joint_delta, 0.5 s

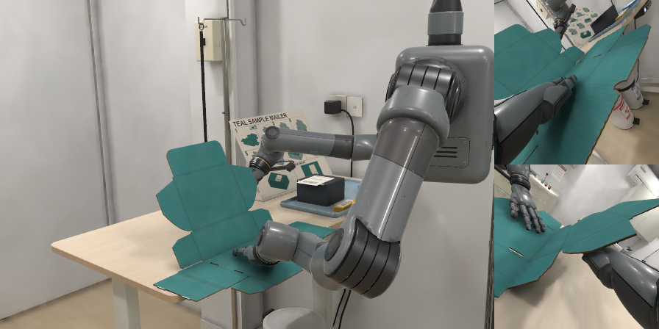R joints 19 42 -13 87 87 -65 -57, 592 -247 930, 11 23 -97, 43 86 26, 27, tips 55 104 74, 33 143 96, 6 153 101, -22 145 97. L joints 11 45 -62 112 10 -26 26, 433 19 845, 16 -20 -97, -61 75 -25, 31, tips 58 -103 74, 34 -145 93, 6 -157 96, -22 -147 94. Torso joints 765. Base. Camera 14 1154 1392, 36 -91 -21, -93 -36 -3

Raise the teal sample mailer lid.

R308553522776453557617501t504499499i500500499m500500500r500500500 L522501482492525475498483t500500500i499507508m500511512r501508509 B500500500
